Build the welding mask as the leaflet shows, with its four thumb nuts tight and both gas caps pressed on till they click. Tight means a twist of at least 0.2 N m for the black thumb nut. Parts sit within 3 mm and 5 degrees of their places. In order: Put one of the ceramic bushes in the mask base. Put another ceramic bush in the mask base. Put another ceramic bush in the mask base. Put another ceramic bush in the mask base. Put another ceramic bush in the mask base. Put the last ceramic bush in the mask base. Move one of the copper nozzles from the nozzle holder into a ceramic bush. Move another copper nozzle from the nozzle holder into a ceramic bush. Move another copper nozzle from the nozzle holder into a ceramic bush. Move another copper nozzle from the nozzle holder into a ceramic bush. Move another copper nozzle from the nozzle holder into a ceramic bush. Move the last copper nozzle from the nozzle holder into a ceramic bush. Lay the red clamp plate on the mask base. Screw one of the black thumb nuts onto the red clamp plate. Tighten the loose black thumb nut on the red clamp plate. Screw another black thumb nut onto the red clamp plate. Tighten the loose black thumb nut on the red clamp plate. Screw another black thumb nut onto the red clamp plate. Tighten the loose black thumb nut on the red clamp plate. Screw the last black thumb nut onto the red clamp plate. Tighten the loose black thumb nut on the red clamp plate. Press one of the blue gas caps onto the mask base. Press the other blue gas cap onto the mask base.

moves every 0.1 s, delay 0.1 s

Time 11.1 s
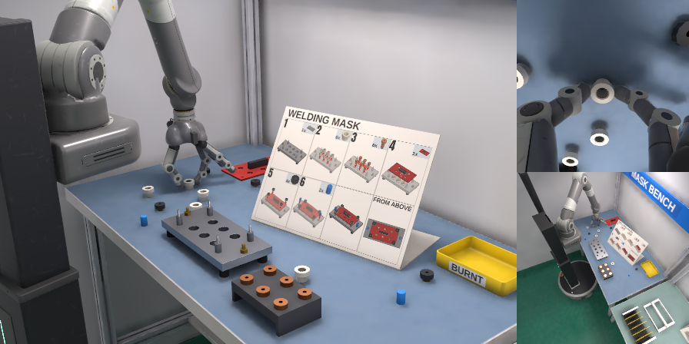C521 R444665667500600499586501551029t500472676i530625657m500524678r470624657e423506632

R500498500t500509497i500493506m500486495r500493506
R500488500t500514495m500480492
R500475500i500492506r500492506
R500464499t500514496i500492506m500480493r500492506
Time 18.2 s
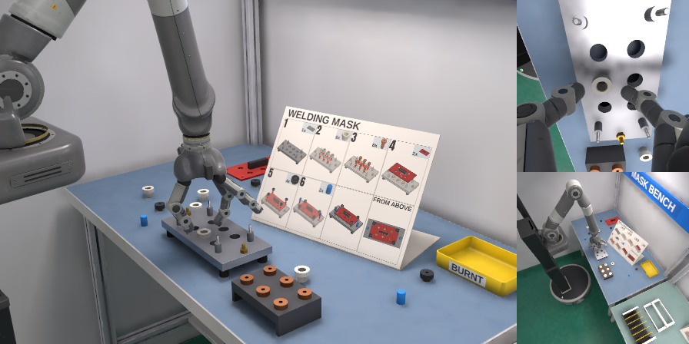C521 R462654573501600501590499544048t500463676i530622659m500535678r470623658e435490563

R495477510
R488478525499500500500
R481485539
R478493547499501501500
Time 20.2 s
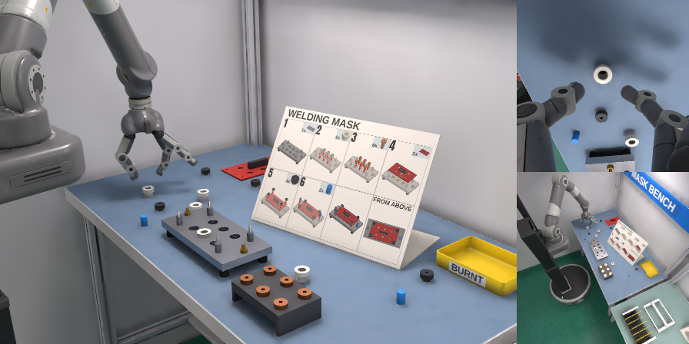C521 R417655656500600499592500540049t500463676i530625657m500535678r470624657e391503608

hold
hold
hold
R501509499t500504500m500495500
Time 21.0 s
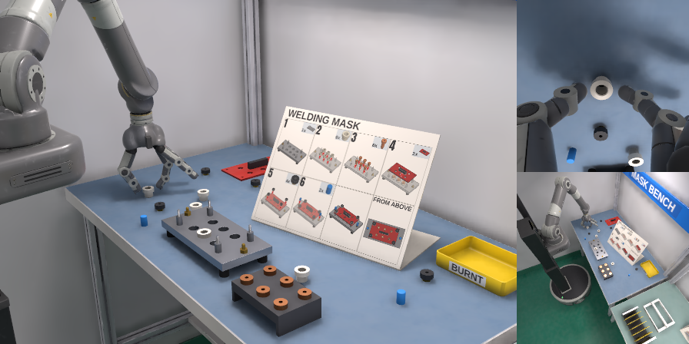C521 R417664656500600500592500540040t500467676i530625657m500531678r470624657e393510612

R500501500m500495500
Rt500504500m500495500
Rt500504500m500495500
Rt500499500m500495500
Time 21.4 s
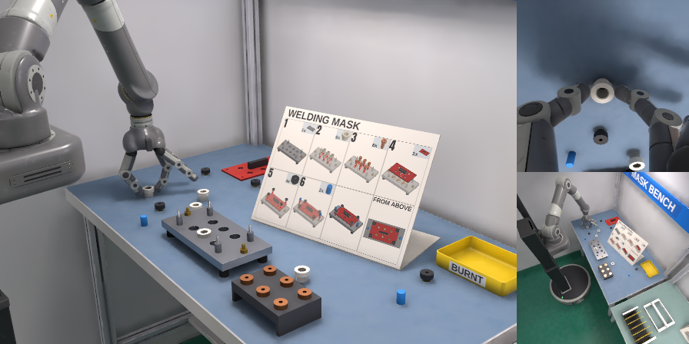C521 R417665656500600500592500540030t500471676i530625657m500525678r470624657e393510613

Rt500502499i500499501m500495498
R500498499t500508497i500495504m500488495r500494505
R500486499t500514496i500493506m500481493r500493506
R501472499t500514496i500493506m500481493r500492506
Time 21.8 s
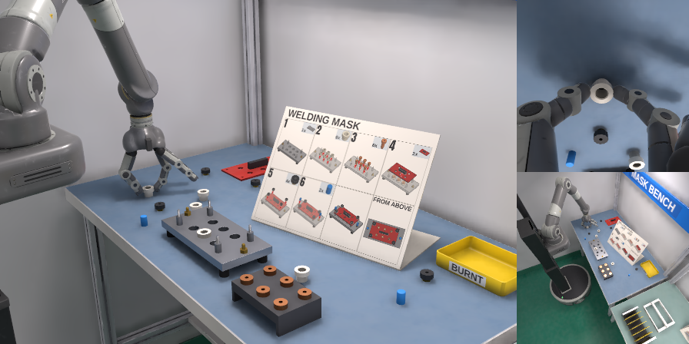C521 R417664656500600500592500540027t500472675i530622659m500522677r470622659e393510613

R503459494t500514496i500492506r500492506
R506455486i500492506m500481493r500492506
R512461474i500492506r500492505
R517471463i500492505r500492505
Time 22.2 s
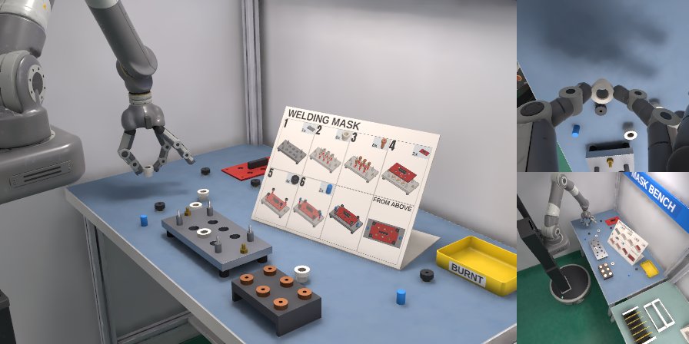C521 R419647652500600501592499540026t500473675i530613667m500523678r470612667e391498604

R521482456i500492505r500492505
R522490453r500492505
R522496452i500493504r500492505
R523499452r500493504
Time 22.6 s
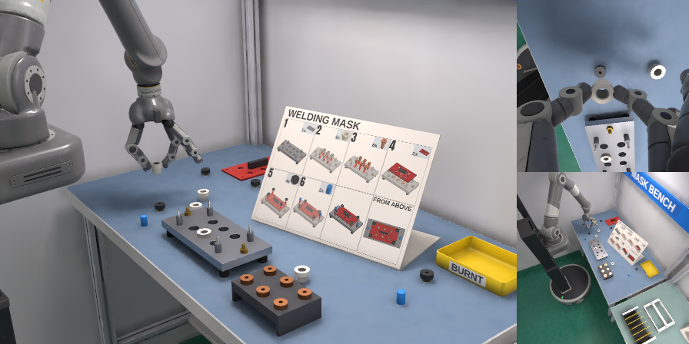C521 R429640633500600501592499540026t500473675i530605672m500523678r470603673e396488591

R523500452
R522500452500500499500
R522500452i500498501
R522500452
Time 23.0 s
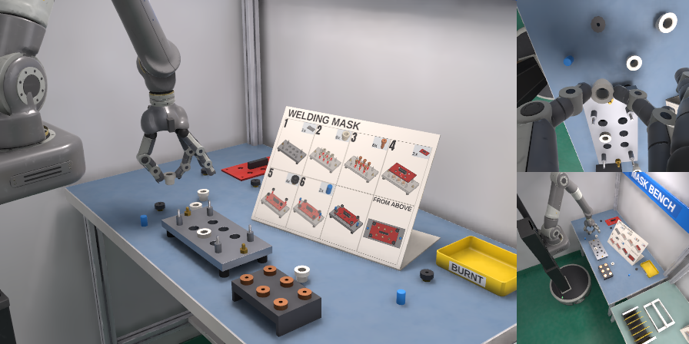C521 R440640612501600501592499540026t500474675i530600674m500523678r470597676e405483581

R522502452499500500500
R522505453
R520514456
R517523462
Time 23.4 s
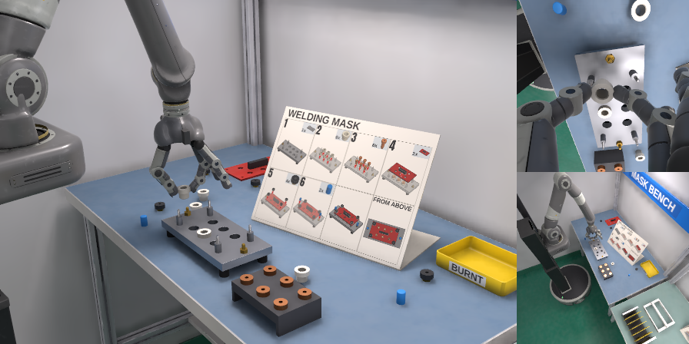C521 R451641592501600501591499540026t500474675i530599675m500523678r470597676e414481572

R512527476
R505526489
R501516497500500499500
hold
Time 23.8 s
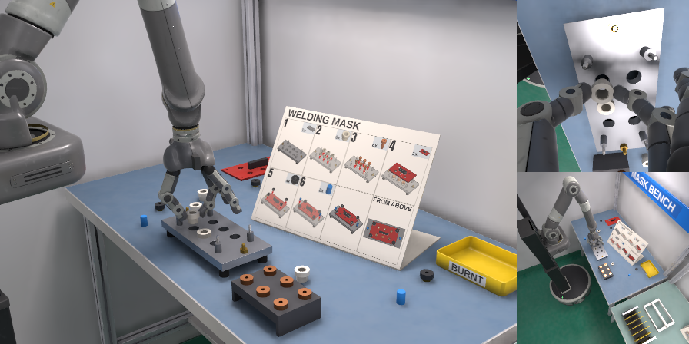C521 R455653583501600501591499540026t500474675i530599675m500523678r470597676e428488570

hold
hold
R500503500
R500506500500500501500
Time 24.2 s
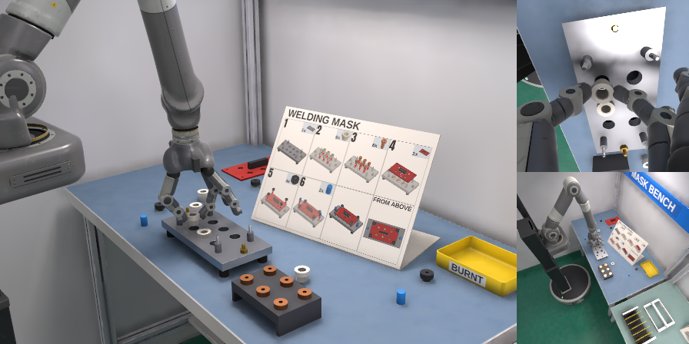C521 R455653583502600501591498540026t500474675i530599675m500523678r470597676e429489571

R500507500
R500507500
R500507499
R500506500
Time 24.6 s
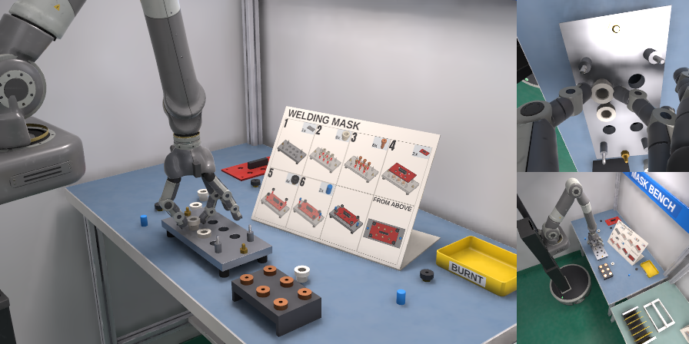C521 R455656583500600501591499540026t500474675i530599675m500523678r470597676e432491571

R500503500
hold
hold
Rt500510497i500499500m500485495
R500499500t500503499m500495499
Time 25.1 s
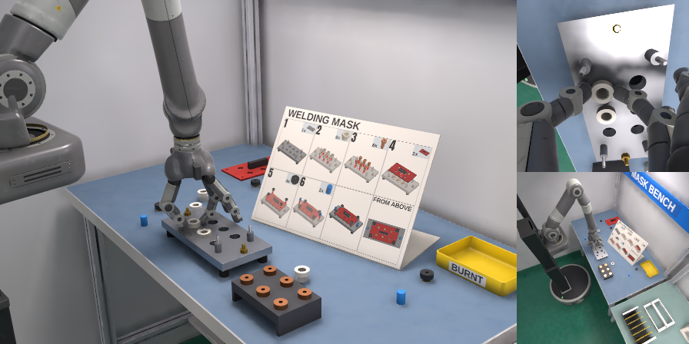C521 R455657583501600501591499540026t500474675i530599675m500523678r470597676e433492572

Rt500499500i500501500m500501500
R500498500t500498500i500501500m500502500
R500497500t500497500m500503499
R500495500t500496500m500503499
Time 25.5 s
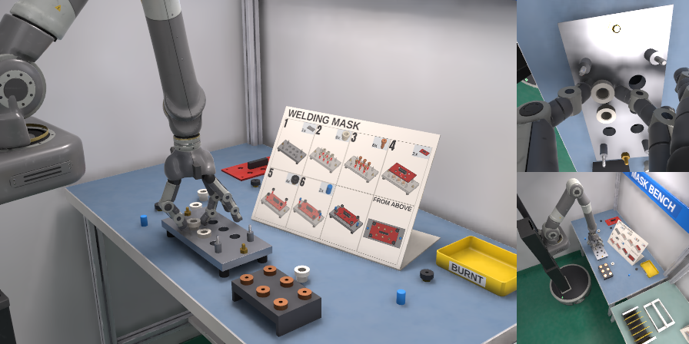C521 R455657583501600501592499540030t500472675i530599675m500525678r470597676e433492572

R500493500t500490500i500512492m500509500r500513492
R500492500t500493500i500519488r500517490
R500495499i500520487r500516490
Rt500498500i500514489r500516489
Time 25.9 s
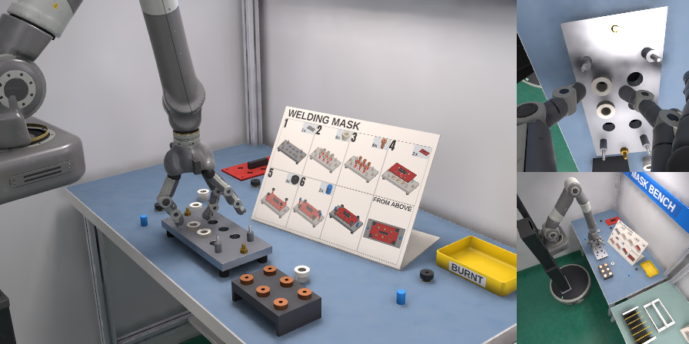C521 R455654583501600501592499540045t500464676i530613667m500533678r470610668e431490571

R500500500i500507494r500512491
Ri500505496m500501500
R500498501r500504496
R500488504i500505496r500502498
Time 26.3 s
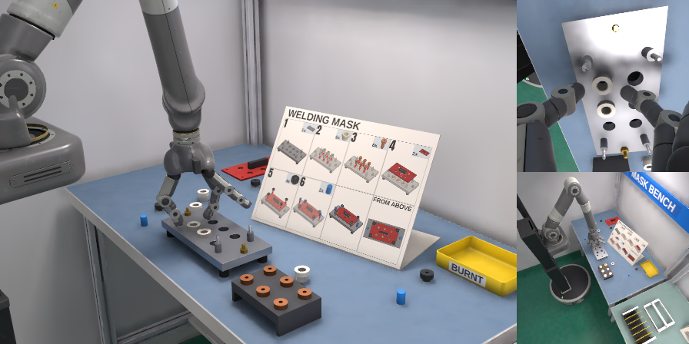C521 R455654583501600501592499540048t500463676i530621660m500534678r470623659e430490570

R501479509r500503497
R501478524500499500500r500505496
R502483539i500501498
R503491547499499500500r500503497
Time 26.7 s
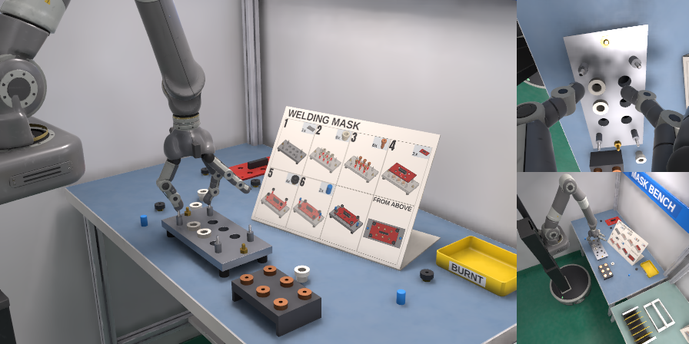C521 R455646590501600501591499541048t500463676i530623659m500535678r470623658e423485571

R503497549i500503497e486509530
R503500550500499500500
R502501550500498500500
R502500549
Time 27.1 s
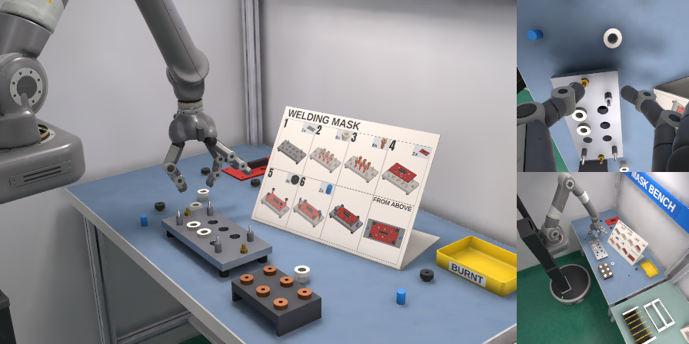C521 R456644612501600500591499542048t500463676i530621660m500535678r470625656e416488582

R503500549500499500500i500505496
R503503549
R503508548501499500500i500503497
R502518543501499500500
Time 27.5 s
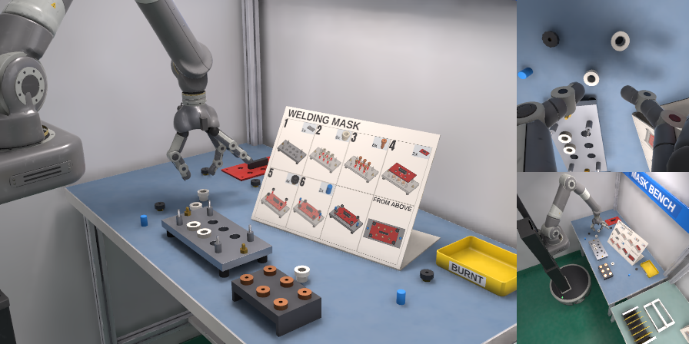C521 R455645634500600499590500544048t500463676i530625657m500535678r470625656e413495593

R502526535i500499500
R501529522501499500500
R501525509
R500514501i500501500
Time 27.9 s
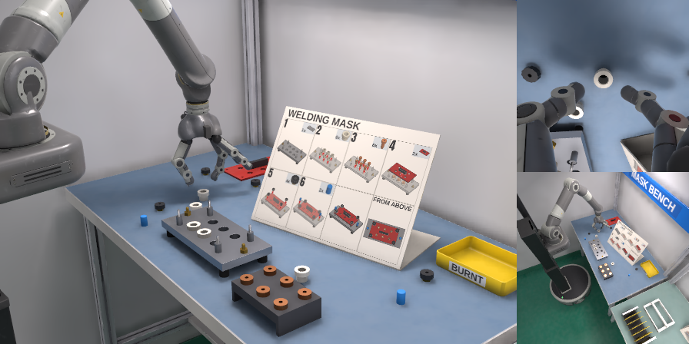C521 R455656647500600499589501545048t500463676i530624657m500535678r470625656e414507604

R500504499i500500501
Ri500500501
hold
hold
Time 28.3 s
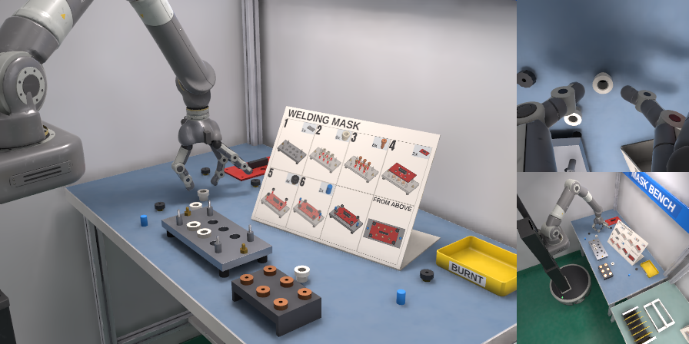C521 R455659647500600500589500545048t500463676i530625657m500535678r470625656e415509605

hold
hold
hold
R501500499
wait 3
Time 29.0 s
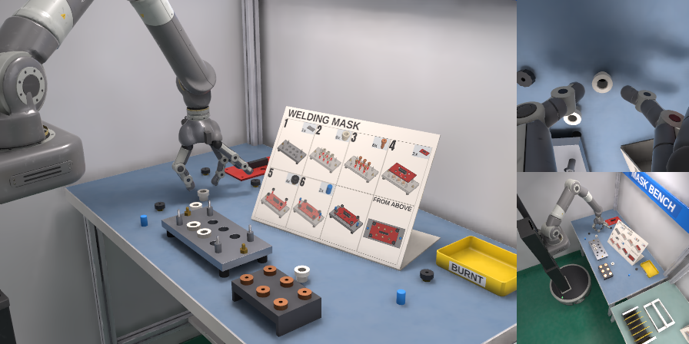C521 R456659647500600500589500545048t500463676i530623658m500535678r470625656e416509605

R500509501t500504500m500495500
R500517501
R500516500499500500500t500504500
R500510500t500504500m500495500
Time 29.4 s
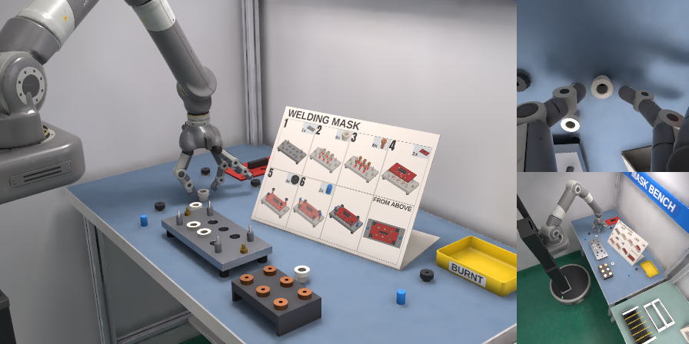C521 R456663647500600500589500545041t500466675i530623658m500531678r470625656e417512606

R499505500t500504500m500495500
Rt500504500
Rt500504500m500495500
Rt500504500m500495500
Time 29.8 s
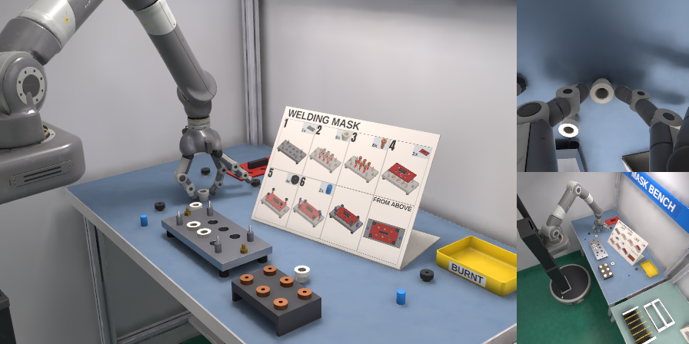C521 R456665647500600499589500545032t500470675i530623658m500526678r470625656e417514608

Rt500504500
Rt500501500m500496499r500499501
R500498500t500506498i500498501m500489496r500494505
R500486500500499500500t500511496i500494505m500481493r500493506
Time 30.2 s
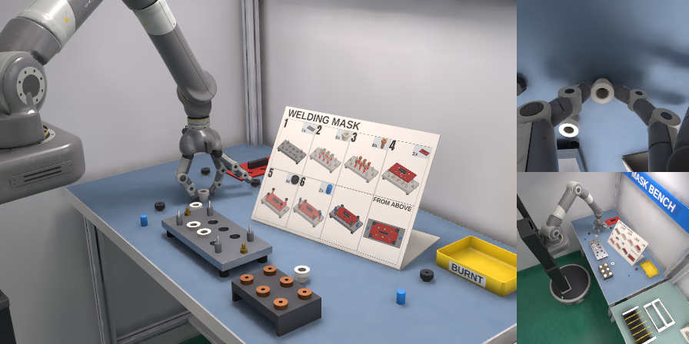C521 R456665647500600499589500545029t500472676i530623658m500524678r470625657e417514608

R500471498500498500500t500513496i500491507m500480493r500493506
R501459492500497500500t500513496i500493505m500480493r500492506
R502454484500496500500i500495504r500492506
R504461470500496500500i500498501r500492506
